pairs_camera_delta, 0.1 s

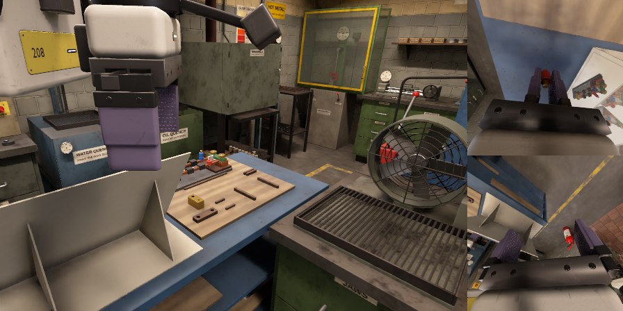R -79 -20 267, -3 93 37, 5 37 -93, 94. L -319 73 885, -2 93 37, 69 28 -66, 17. Base. Camera 510, 3 -93 -37

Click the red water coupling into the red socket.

R: position x=+0 y=+0 z=+0 | L: position x=+12 y=-19 z=+6 rotation rx=+0.1 ry=+0.0 rz=+0.1 grip=-17 | base forward=+0 left=+0 turn_left=+0.0
